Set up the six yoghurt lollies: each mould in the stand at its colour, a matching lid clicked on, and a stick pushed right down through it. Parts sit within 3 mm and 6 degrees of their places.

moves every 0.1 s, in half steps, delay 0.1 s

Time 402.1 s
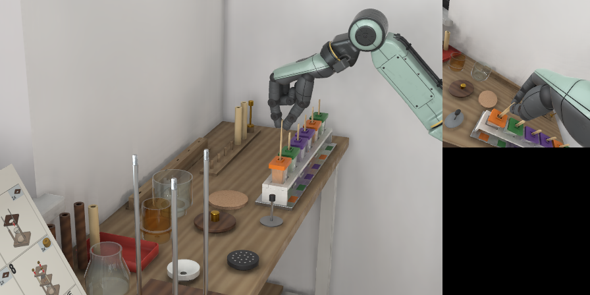C521 R532629617484599505411483543000t519549648i522564650m508554576r486552567e636632593

R500510500
R500510500
R500510500
R500510500
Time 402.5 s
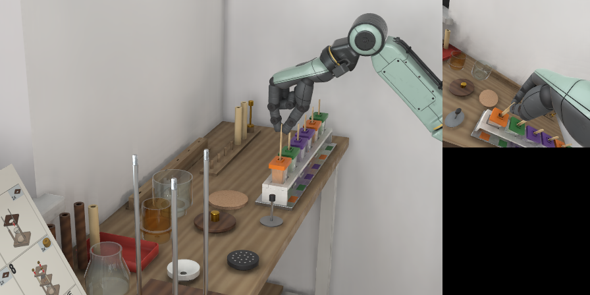C521 R532631617484599505411483543000t519549648i522564650m508554576r486552567e637632592

R500512500
R501510502
R501508502
R500510500
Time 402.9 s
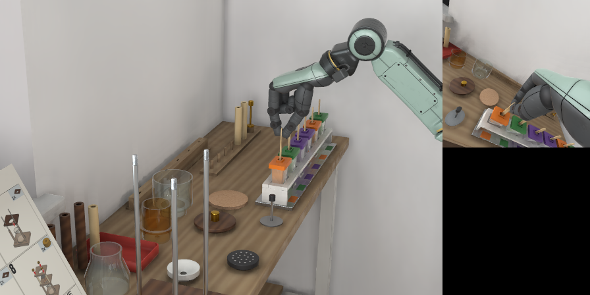C521 R532634617484599505411483543000t519549648i522564650m508554576r486552567e639631592

R502510499
R502510499
R500510500
R500510500
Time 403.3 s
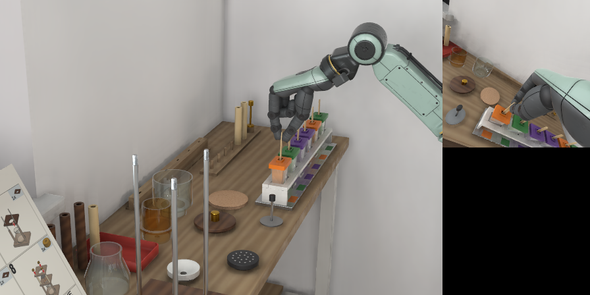C521 R532636617484599505411483543000t519549648i522564650m508554576r486552567e641631591

R500510500
R500510500
R500510500
R500510500
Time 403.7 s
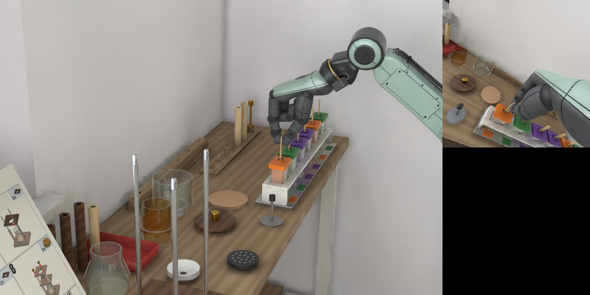C521 R532638617484599505411483543000t519549648i522564650m508554576r486552567e642631591

R500510500
R500512500
R500512500
R500510500
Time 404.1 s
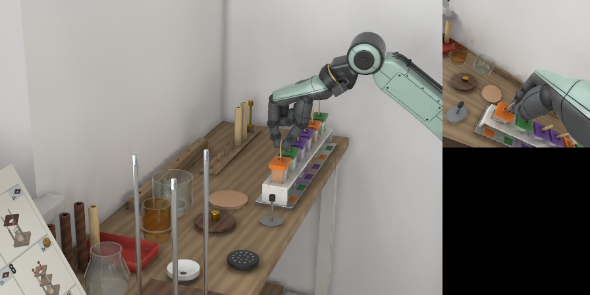C521 R532641617484599505411483543000t519549648i522564650m508554576r486552567e644631591

R500508500
R500510500
R500500500
hold
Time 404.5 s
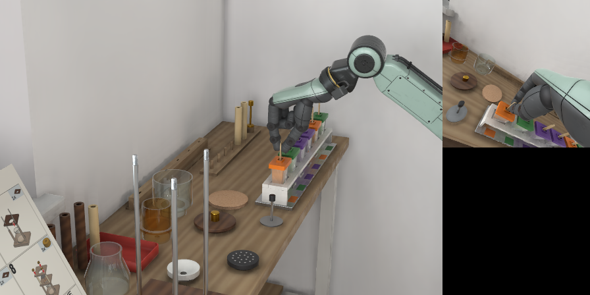C521 R532641617483598505411483543000t519549648i522564650m508554576r486552567e645631591

hold
hold
hold
Rt504513495
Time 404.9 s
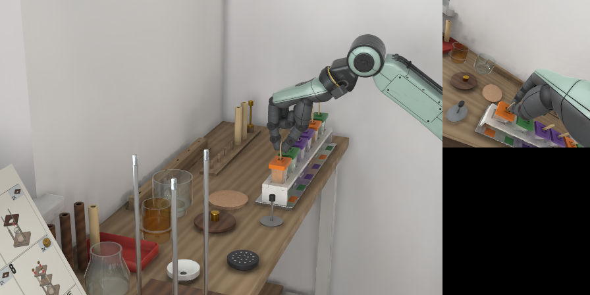C521 R532641617484599505411483543000t519549648i522564650m508554576r486552567e645631591

hold
R500502500
R500504500
hold
R501504502
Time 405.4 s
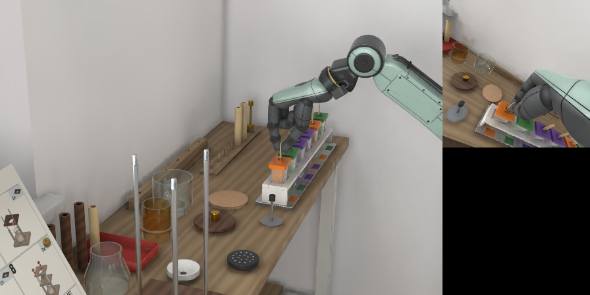C521 R532641617484598505411483543000t520549648i522564650m508554576r486552567e645631591

hold
R500506500
hold
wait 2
R500500500
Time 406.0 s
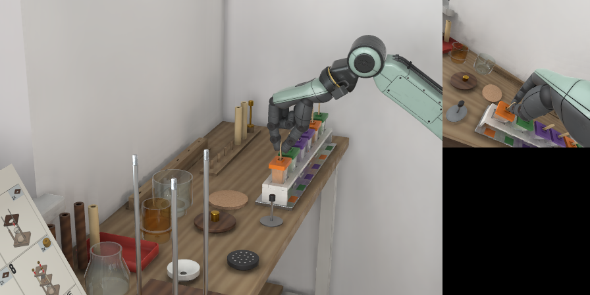C521 R532642617483598505411483543000t520549648i522564650m508554576r486552567e645631591

hold
hold
hold
R500500500
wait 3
Rt503512496i502488495
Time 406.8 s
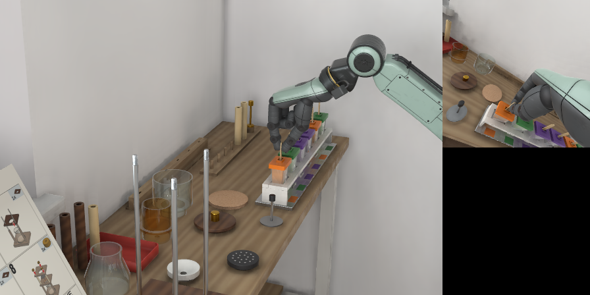C521 R532641617484599505411483543000t519548648i522565650m508554576r486552567e645631591

Rt501505498i501494498
Rt500499500i500501500
hold
Ri500501500
Rt501499500i500501500
Rt501498500i500502500
Rt500496500i499504500
hold
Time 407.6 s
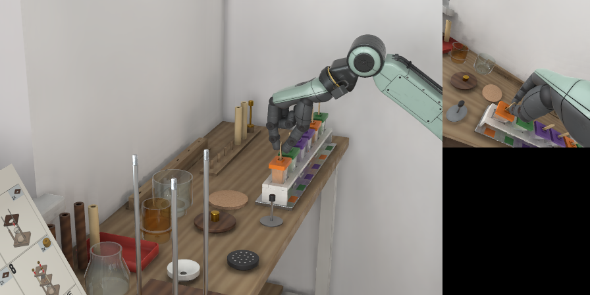C521 R532641617484599505411483543000t520546648i522567650m508554576r486552567e645631591

Rt500497500m500498504r500498505
Rt500498500m500499504r500498506
Rt500498500i500501500m500499509r500499506
Ri500501500m500501506r500499507
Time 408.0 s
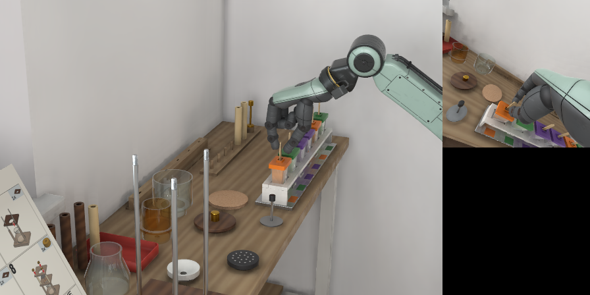C521 R532641617484599505411483543000t520543648i521571650m508553579r486550572e645631591

Rm500500504r500499506
Rm500500503r500498505
Rt500498500i500502500m500500503
R500494500t500494501i499505500
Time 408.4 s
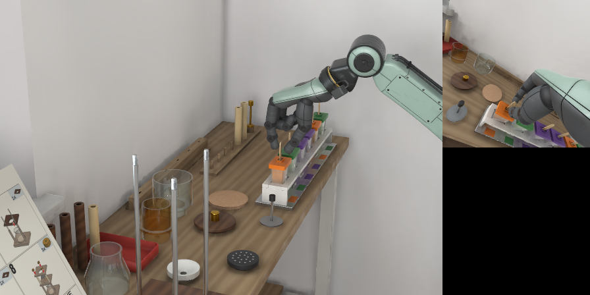C521 R532641617484599505411483543001t520542648i521571650m508553586r486549579e645631591

R500486500t500491501i499508500m500500503r500500501
R500472500t500489500i498510500
R500458500t500489500i499511500
R499456496t500489500i499512500
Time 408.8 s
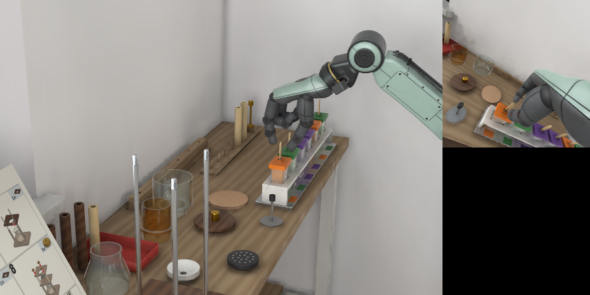C521 R532637617483598506411483543016t519532649i520581650m508553589r486548580e641631592

R498460492t500489500i499512500
R499468488501498498500t500488500i499511500
R497476482499496498500t500488500i500511500
R495486474500492500500t500488500i500511500
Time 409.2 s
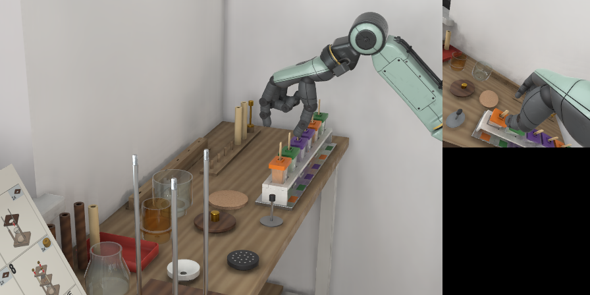C521 R532629615484599506411483542034t519520649i519593650m508553589r486548580e636632593

R492490465500488500500t500488500i500511500
R492494452500486500500t500489500i500511500
R492496442500484500500t500489500i500511500
R489496434498482501500t500489500i500511500
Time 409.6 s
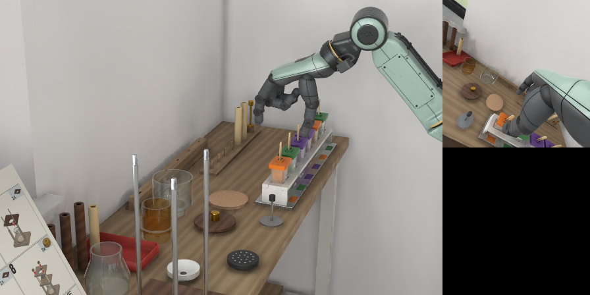C521 R531627607483598505408483535056t519505649i519608650m508553589r486548580e634632593

R489494432498482501500t500489500
R489496432499482498500t500489499i500510499
R492498429499482498500
R498498430498484501500
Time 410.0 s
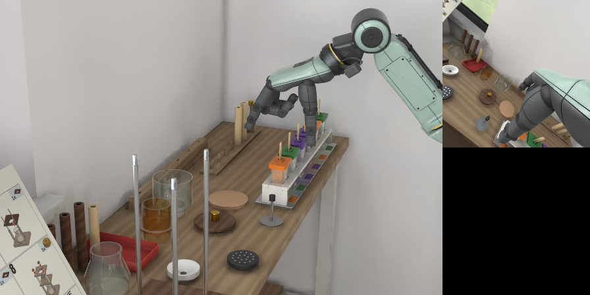C521 R528626590483599503404483521079t519489648i519623649m508553589r486548580e631632593

R505498432498484501500
R512496432498482501500
R514496432498484501500
R514498432498484501500
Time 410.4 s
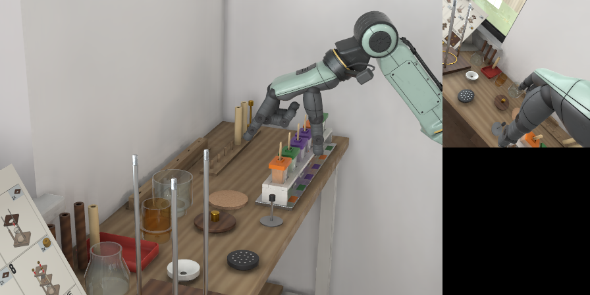C521 R530625577483599501402483510082t519487647i519624649m508553589r486548580e631632592

R511498430498484501500
R511498437498484499500
R509498445498486499500
R507498459498490501500
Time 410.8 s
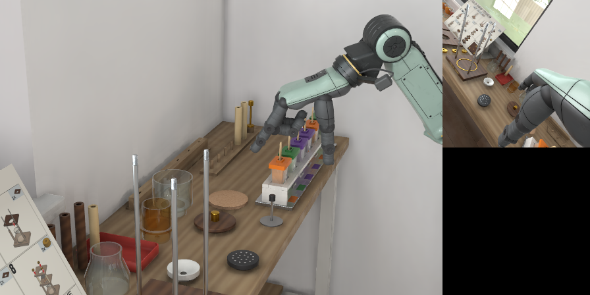C521 R533625561483599499402483498082t519487647i519624649m508553589r486548580e630631592

R504498472498494501500
R502500485500496500500
hold
R500500500
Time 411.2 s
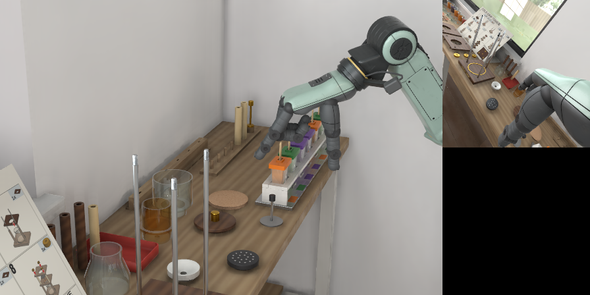C521 R534624554483598498402483492082t519487647i519624649m508553589r486548580e629631591

hold
hold
hold
hold
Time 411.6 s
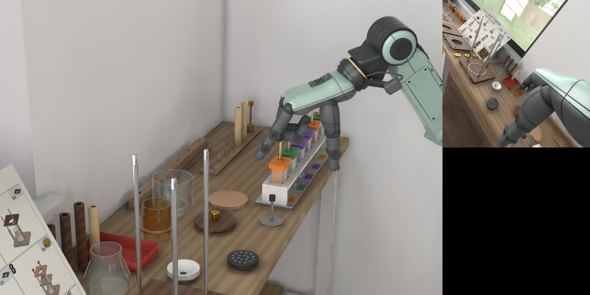C521 R534624554483598497402483492082t519487647i519624649m508553589r486548580e629631591

hold
hold
hold
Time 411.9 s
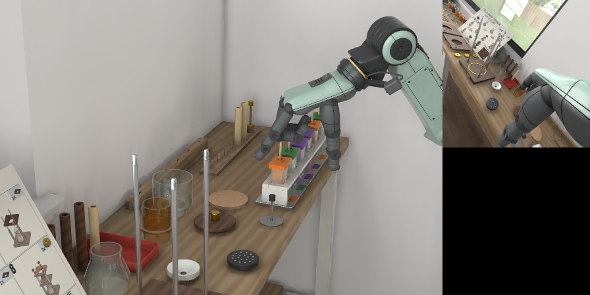C521 R534624554483598497402483492082t519487647i519624649m508553589r486548580e629631591

hold
hold
hold
hold
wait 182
done
